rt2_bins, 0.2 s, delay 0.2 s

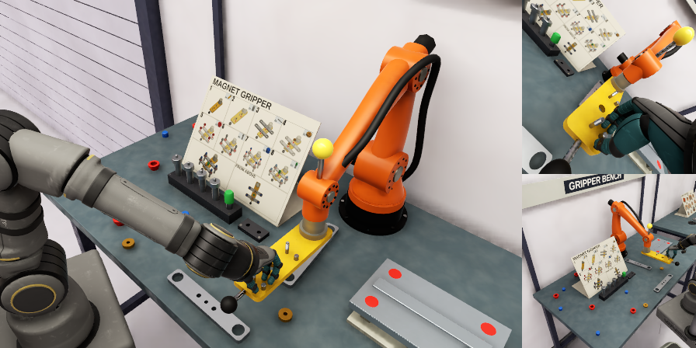R 413 -171 156, 7 -2 -100, 96 27 6, 18, tips 13 24 105, 18 54 105, 3 55 105. Base. Camera 146 -597 782, 42 68 -60, 86 -52 1

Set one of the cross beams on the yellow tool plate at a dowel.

0 128 128 137 128 128 128 196 128 128 128 128 128 128 128 128 128 128 128 128
